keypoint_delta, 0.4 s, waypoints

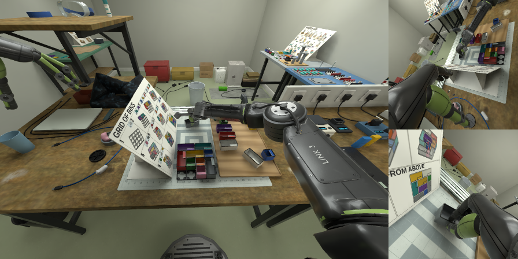R -14 499 574, -4 99 15, -22 -16 96, 0, tips 15 38 125, 17 55 126, 6 43 74, -10 40 66, -22 39 59. L -349 153 277, 0 100 0, -69 0 -72, 96, tips 15 12 123, 21 -106 124, 4 -106 125, -13 -107 122, -28 -104 102. Base. Camera 540, 0 69 72, 100 0 0

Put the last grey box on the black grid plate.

R500484496500500501500500501t500507497i501492497m500500498r500500498l501500498 L500500500500500500500500500 B500500500
